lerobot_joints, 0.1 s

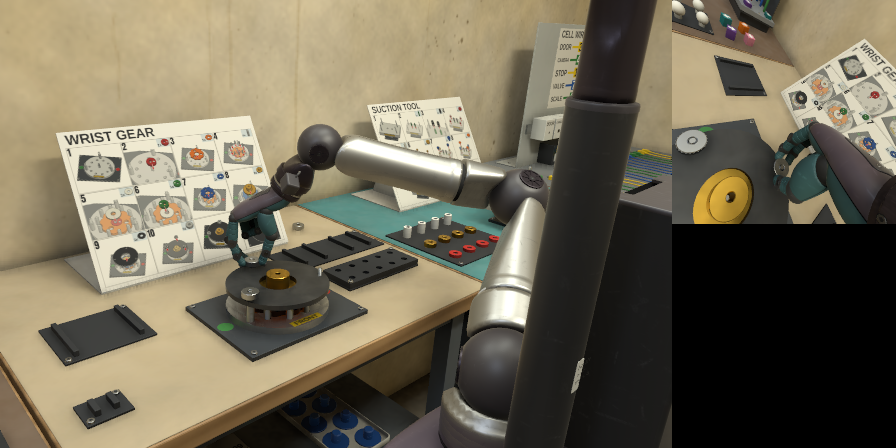R joints 60 65 108 100 -67 65 9, 535 59 925, 0 0 -100, 78 62 0, 18, tips 11 29 124, 24 61 126, 4 63 125, -10 42 56, -22 42 51. Torso joints 498. Base. Camera -242 604 1338, 68 -65 -34, -68 -73 5
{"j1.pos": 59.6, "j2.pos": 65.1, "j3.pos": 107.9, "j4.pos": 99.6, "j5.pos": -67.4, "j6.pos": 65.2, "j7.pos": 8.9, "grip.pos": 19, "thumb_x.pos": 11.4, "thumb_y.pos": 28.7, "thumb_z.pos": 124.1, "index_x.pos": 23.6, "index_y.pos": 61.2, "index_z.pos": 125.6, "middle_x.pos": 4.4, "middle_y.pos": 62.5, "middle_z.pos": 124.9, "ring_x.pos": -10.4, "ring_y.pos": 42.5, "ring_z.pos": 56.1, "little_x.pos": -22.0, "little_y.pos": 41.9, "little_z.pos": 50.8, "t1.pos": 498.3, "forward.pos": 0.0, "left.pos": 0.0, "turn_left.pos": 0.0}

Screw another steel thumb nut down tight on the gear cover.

{"j1.pos": 60.1, "j2.pos": 63.6, "j3.pos": 107.3, "j4.pos": 100.2, "j5.pos": -68.2, "j6.pos": 64.4, "j7.pos": 12.6, "grip.pos": 3, "thumb_x.pos": 22.5, "thumb_y.pos": 66.7, "thumb_z.pos": 106.1, "index_x.pos": 20.3, "index_y.pos": 42.3, "index_z.pos": 118.2, "middle_x.pos": 4.8, "middle_y.pos": 44.9, "middle_z.pos": 116.1, "ring_x.pos": -10.3, "ring_y.pos": 42.4, "ring_z.pos": 56.2, "little_x.pos": -21.5, "little_y.pos": 41.7, "little_z.pos": 50.8, "t1.pos": 498.4, "forward.pos": 0.1, "left.pos": -0.1, "turn_left.pos": 0.0}
